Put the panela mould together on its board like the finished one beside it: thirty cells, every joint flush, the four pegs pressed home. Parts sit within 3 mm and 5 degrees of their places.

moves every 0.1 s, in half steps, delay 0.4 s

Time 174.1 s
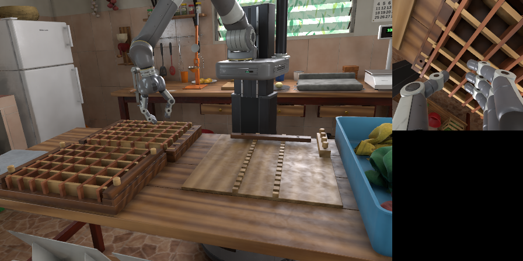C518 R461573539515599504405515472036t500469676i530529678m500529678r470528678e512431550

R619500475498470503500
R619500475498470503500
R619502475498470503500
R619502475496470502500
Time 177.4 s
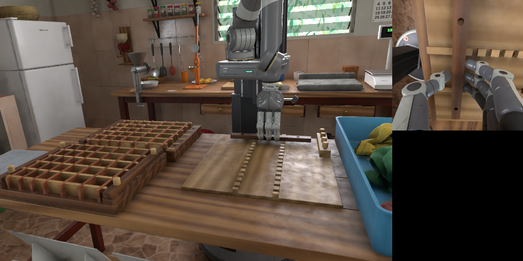C518 R568592517500600500467500406030t500473676i530524678m500525678r470525678e571427543

Rt500514495i500493498m500495498r500494498
Rt500523491i500489496m500491496r500491496
Rt500524490i500488496m500489496r500489496
Ri500487496m500488496r500488496
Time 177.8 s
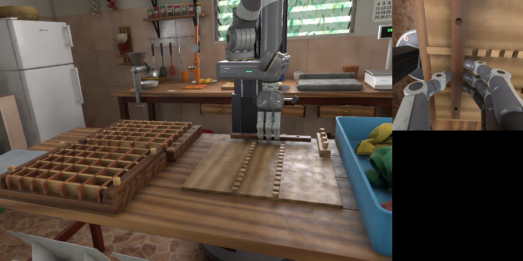C518 R568592517500600500467500406025t500473676i530521678m500521678r470521678e571427543

hold
R500496500
R500480500
R500462500
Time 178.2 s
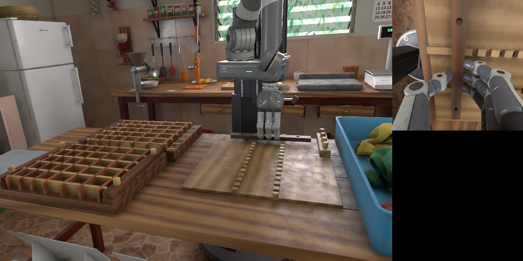C518 R568592517500600500467500406022t500476675i530520678m500521678r470521678e571427543

R499450502
R496442499500496500500
R478432497500488500500
R454432493502478501500
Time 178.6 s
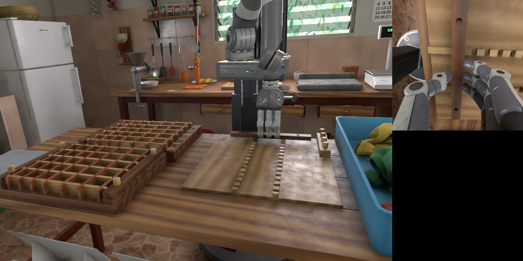C518 R568589517500600500467500406022t500476675i530520678m500521678r470521678e571426544

R424454487502462501500
R399482481500448500500
R387494481500442500500
R386494482502442501500
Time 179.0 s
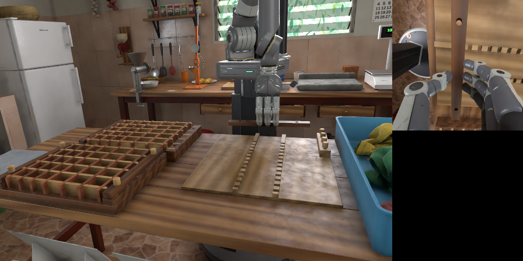C518 R565575517500600499473500404022t500476675i530520678m500521678r470521678e570417556

R387496488501442503500
R386498497501440503500
R386500507500438500500
R388500515500436500500
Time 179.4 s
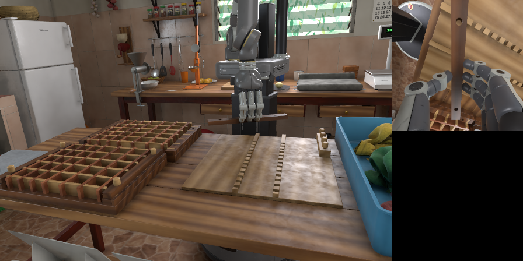C518 R543571513501600500512500401022t500476675i530520678m500521678r470521678e556414559

R390502526499436502500e433508512
R390506533499434502500e433508517
R395512537499436502500e428514521
R400522536501440503500e427522515
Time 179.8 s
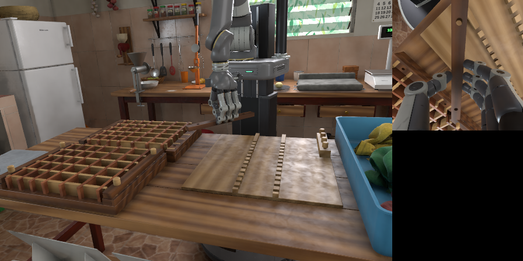C518 R518571513500600500556500417022t500476675i530520678m500521678r470521678e540416558

R427532525502456501500e438526501
R465540512500478500500e459528486
R491532503
R500514500
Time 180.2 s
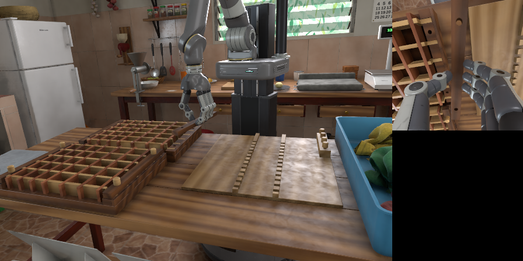C518 R494573520500600500589500453022t500476675i530520678m500521678r470521678e524418562

R500502500
hold
hold
R501504498
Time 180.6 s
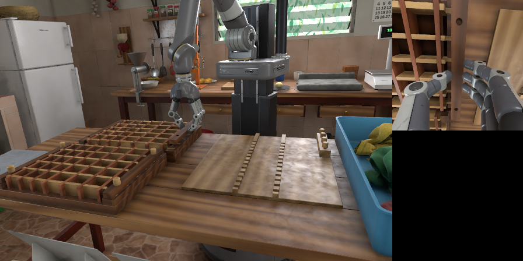C518 R487580523500600500595500468022t500476675i530520678m500521678r470521678e513423561

R501510498
R500516500503500499500
R502518501
R503516499
